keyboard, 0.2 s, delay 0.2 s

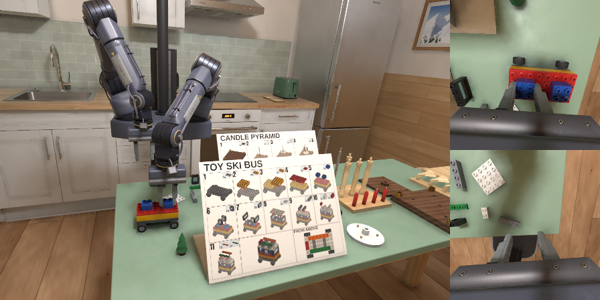R -288 403 970, 0 100 0, -93 0 -37, 45. L -155 461 751, 0 100 0, -96 0 -26, 30. Base. Camera 1298, 2 34 94, 100 -6 0

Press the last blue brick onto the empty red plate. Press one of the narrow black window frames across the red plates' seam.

L> z15
